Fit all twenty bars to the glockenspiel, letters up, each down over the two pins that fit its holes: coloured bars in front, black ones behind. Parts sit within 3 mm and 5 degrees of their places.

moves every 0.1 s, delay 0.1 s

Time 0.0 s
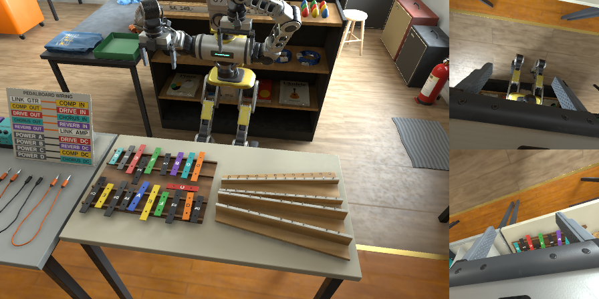C545 R431650515500600500597500477110e408628575 L507638520500600500403500523110e562617552

hold
R500499500 L500499500
R500495500e500495500 L500495500e500495500
R500489500e500489500 L500489500e500489500
R500483500e499483500 L500483500e501483500
R500479500e500479500 L500479500e500479500
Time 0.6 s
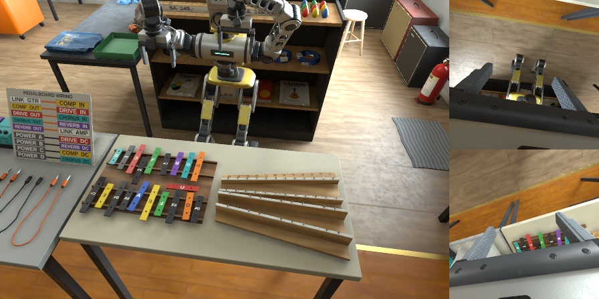C545 R431647515500600500597500477110e409626575 L507636520500600500403500523110e562615552

R500476500e502477500 L500475500e499477500
R500473500e504477499 L500473500e497477501
R500475500e502478499 L500476500e498478501
R500478500e500479500 L500479500e500479500
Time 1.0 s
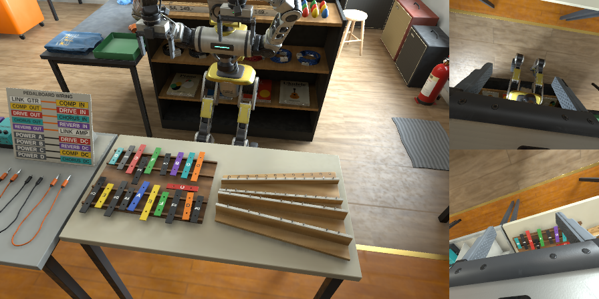C545 R431637516500600500597500477110e409616575 L507625520500600500403500523110e562605552

R500480500e499479500 L500479500e500479500
R500479500e500479500 L500479500e500478500
R500478500e500478500 L500478500e500478501
R500478500e501478500 L500478500e500478501
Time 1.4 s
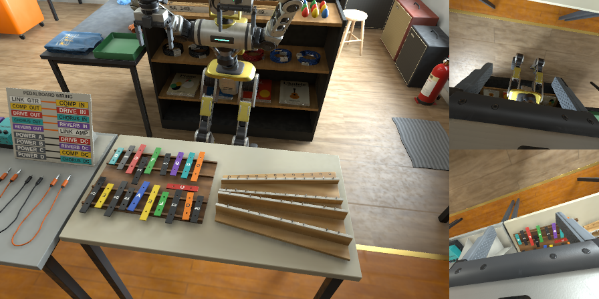C545 R431628515500600500597500477110e409607575 L507616520500600500403500523110e561596552

R500479500e500479500 L500479500e500479500
R500479500e500479500 L500479500e500479500
R500481500e499479500 L500480500e501480499
R500480500e499480500 L500480500e501480499
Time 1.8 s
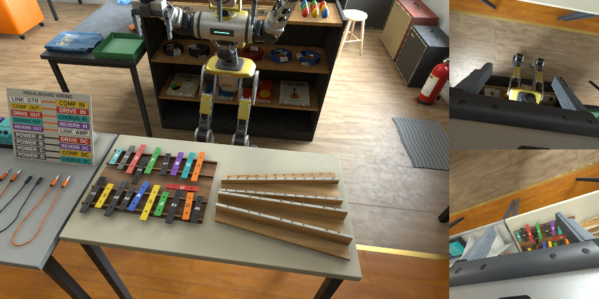C545 R431618515500600500597500477110e410598575 L507607520500600500403500523110e561587552

R500480500e499480500 L500480500e501480499
R500479500e500479500 L500479500e500479500
R500479500e500479500 L500479500e500479501
R500479500e500479500 L500479500e500479500
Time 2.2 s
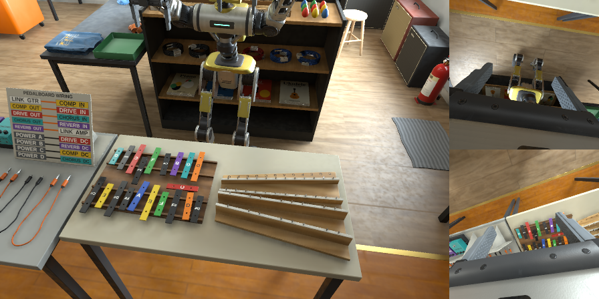C545 R431610516500600500597500477110e409589575 L507598520500600500403500523110e562578552

R500479500e500479500 L500479500e500479500
R500479500e500479500 L500480500e500479499
R500482500e498480501 L500482500e502480499
R500487500e496482501 L500487500e504482499
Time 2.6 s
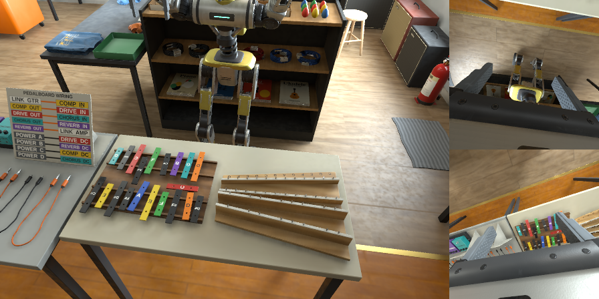C545 R431601516500600500597500477110e409580575 L507589520500600500403500523110e562569552

R500493500e497489501 L500492500e503488499
R500497500
hold
hold
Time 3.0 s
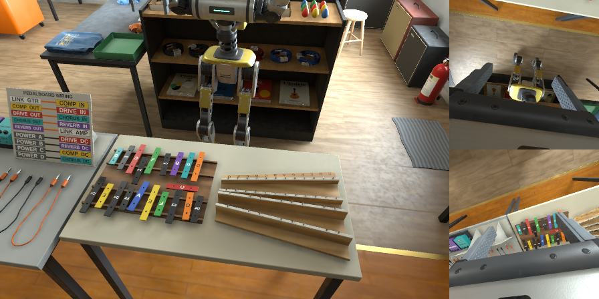C545 R431597516500600500597500477110e408575576 L507585520500600500403500523110e563564552

hold
hold
B501500502
B503500508
B508500518
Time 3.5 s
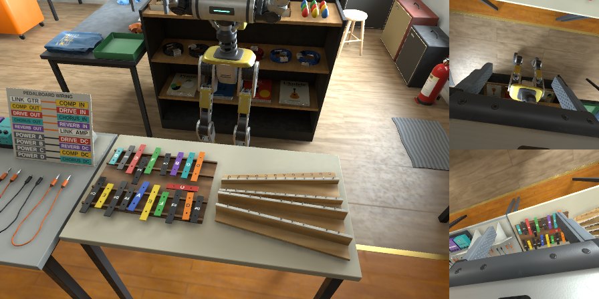C545 R432597515500600500597500478110e408575575 L507585520500600500403500522110e563564552

B513500530
R501501498 B518501541
B522501550
B526501558
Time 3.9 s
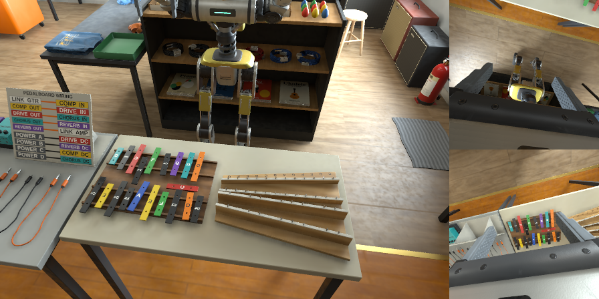C545 R441597503500600500599500487110e411575563 L516585515500600500401500513110e567564552

R501500499 L501500500 B529502566
B531502572
B533502576
L502500500 B535502579
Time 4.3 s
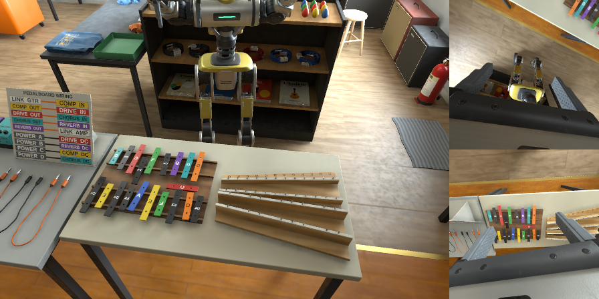C545 R464597481500600500600500507110e423575536 L535585508500600500400500493110e577564554

R500499500 B535503581
B535503581
B534503579
B533502575
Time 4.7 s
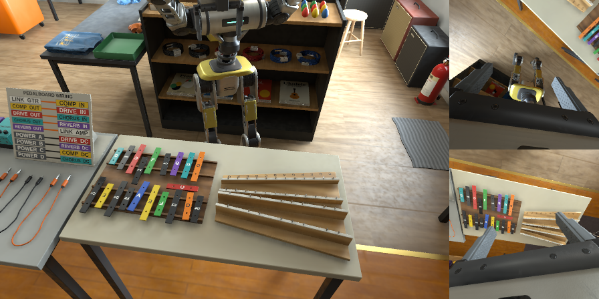C545 R497597462500600500595500531110e443575505 L560585505500600500405500469110e589564560

B531502570
B528502564
B524502556
B520501547
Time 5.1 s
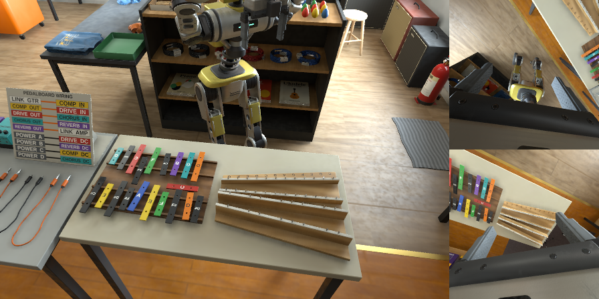C545 R527597452500600500587500549110e467575483 L580585507500600500413500451110e599564567

R498500501 L498499500 B516500538
B512500528
B507500516
R499499500 L499500500 B504500506
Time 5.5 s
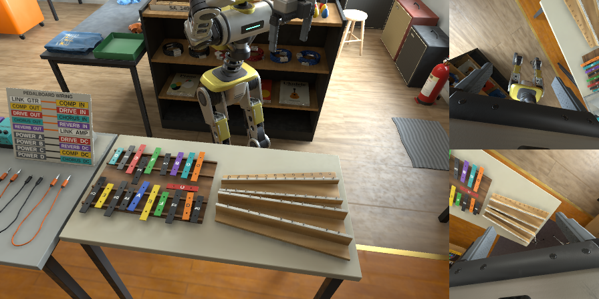C545 R543597449500600500582500558110e482575473 L590585509500600500418500442110e603564572

B510500501
B524500500
B539500500
B551500500
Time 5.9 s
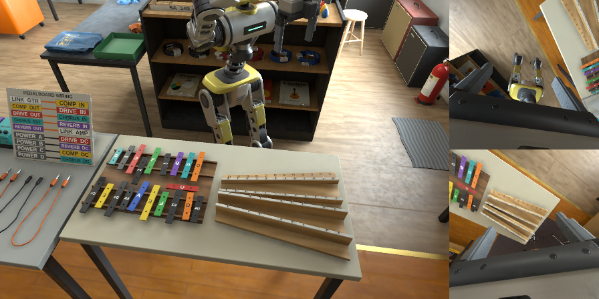C545 R547596445500600500581500558110e486575468 L593585505500600499419500442110e605564568

B558500500
B561500500
B559500500
B552500500
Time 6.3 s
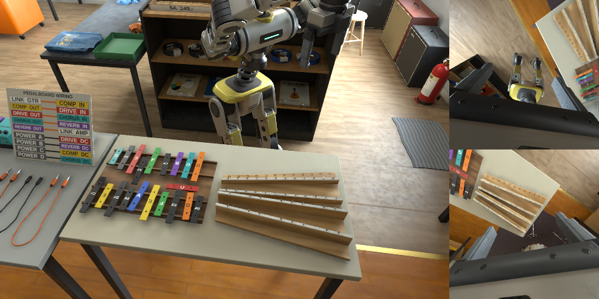C545 R562597424500600500581500558110e500575449 L608585484500600500419500442110e619564549

B542500500
B529500500
B515500500
B506500494
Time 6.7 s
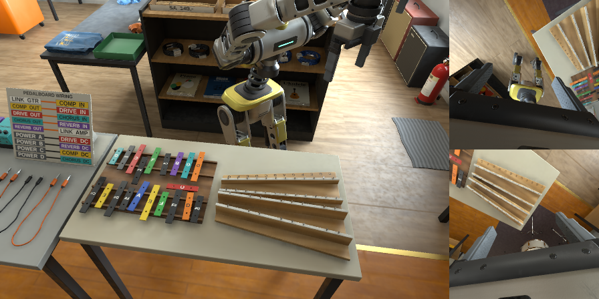C545 R572597410500600500581500558110e511575434 L618586470500600500419500442110e630564534

B508500479
R498500500 B516499460
L500501496 B524499446
B528499438
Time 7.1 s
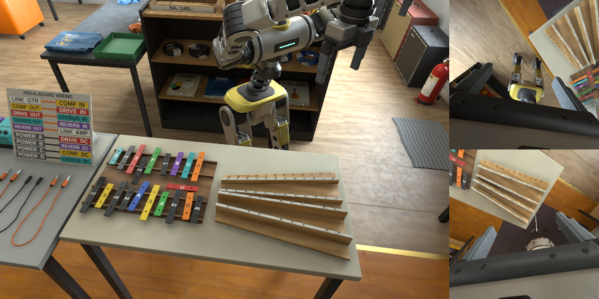C545 R564597405500600500586500552110e507575432 L615585461500600500414500448110e632564525

R499500500 B529499438
B525499445
B519499458
B510499476
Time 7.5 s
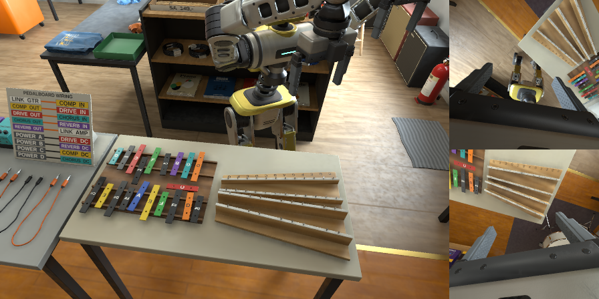C545 R547597392500600500593500536110e496575429 L608585438500600500407500464110e635564498

R501499501
R502499502 L501500503
hold
hold
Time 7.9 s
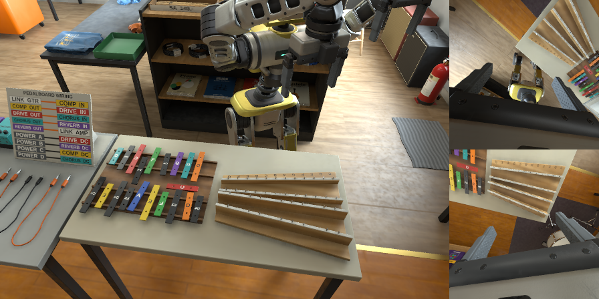C545 R545597391500600500594500534110e493575429 L606585436500600500406500466110e635564492

hold
hold
hold
R497508501e492500501
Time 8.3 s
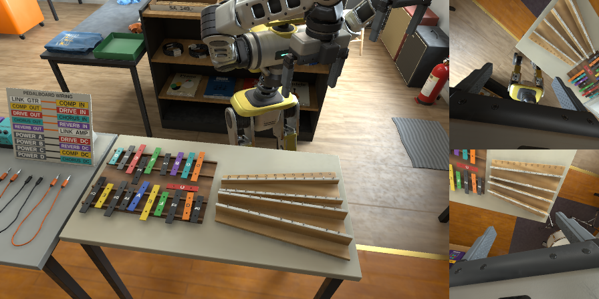C545 R545597391500600500594500534110e493575429 L606585436500600500406500466110e636564492

R493517501e483500502
R486529501500502500500e473505500
R482538502500504500500e466511498
R478545504500509500500e462516498
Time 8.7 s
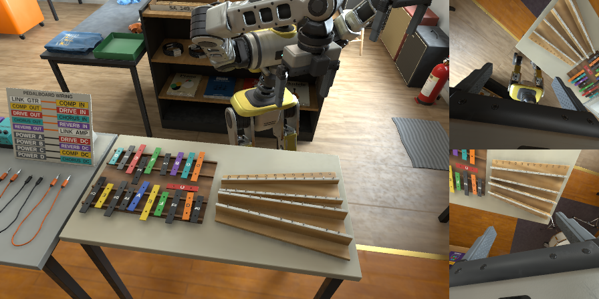C545 R541606391500600500595500532110e487576429 L606585436500600500406500466110e636564492

R475546506500515500460e461517501
R471545507500522500460e461518504
R469544507500527500460e462518506
R469542508500531499460e464517508
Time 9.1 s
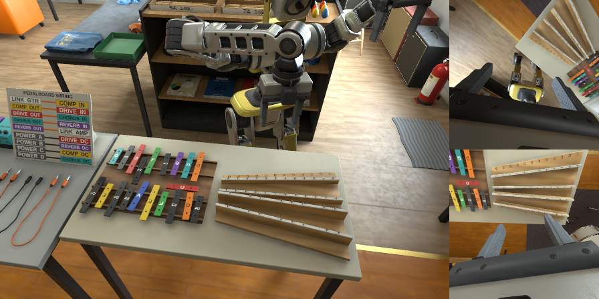C545 R530626394500600500600500507070e470583429 L606585436500600500406500466110e636564492

R469539509500534499500e467516511
R469536511501535500500
R469535513501535500500
R469533514500535500500
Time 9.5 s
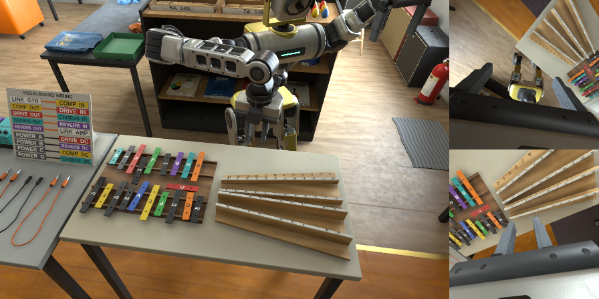C545 R517642398500600500591500459032e456590433 L606585436500600500406500466110e636565492

R467531514500535500500
R465530515500535500500e469533518
R464529516501535500500e469540521
R463527517500536500500
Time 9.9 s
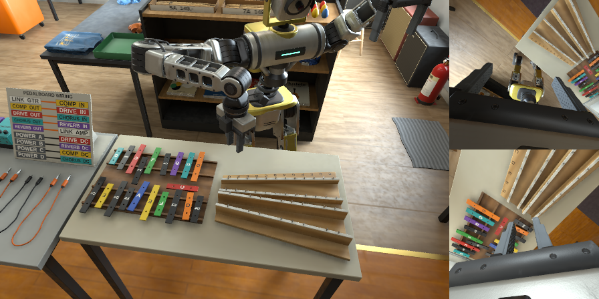C545 R502656404501600500559499419032e442602440 L606585436500600500406500466110e636564492

R463525518500536501500
R463524518500535501500
R462524517501535500500
R461523518501535500500
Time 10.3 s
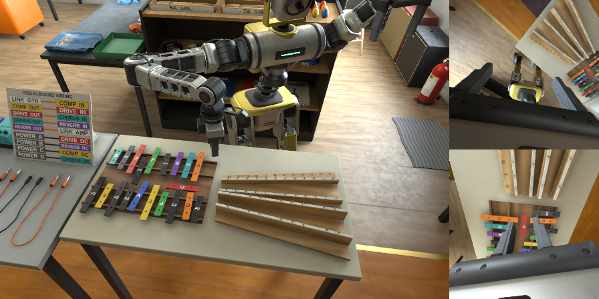C545 R486667411500600500511499401032e430619453 L606585436500600500406500466110e635565492

R462520520500535500500e489533543
R462518521500535501500e492525545
R461517522500535501500e494518549
R460516522500534500500e497511550
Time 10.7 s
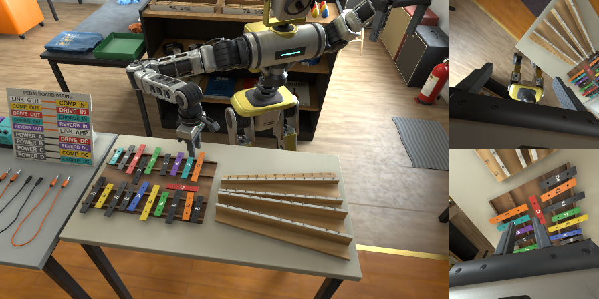C545 R470675419500600500459500409032e425634471 L606585436500600500406500466110e636564492

R459515522501534500500e499501548
R458514521501535501500e501498546
R458513521500535501500e505503544
R459513522500535500500
